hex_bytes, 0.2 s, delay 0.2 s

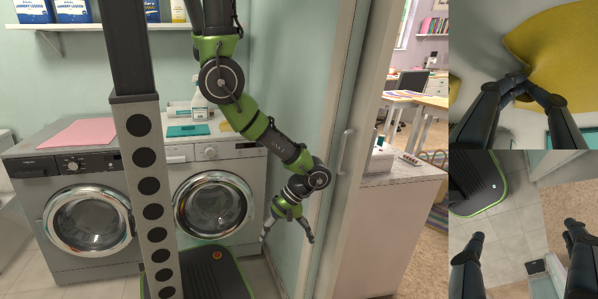R 181 551 564, 8 100 0, 100 -8 -2, 126, tips 0 -75 146, 12 74 147, -12 74 147. L 43 412 1364, 1 100 0, -6 0 -100, 0, tips 0 3 146, 12 -3 147, -12 -3 147. Base. Camera 1282, -1 41 91, 100 2 0

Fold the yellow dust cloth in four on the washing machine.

8008008008008008000008008008008008008008008008007FC8187CB8527F67E1FFF800800800800800800800800800800800800
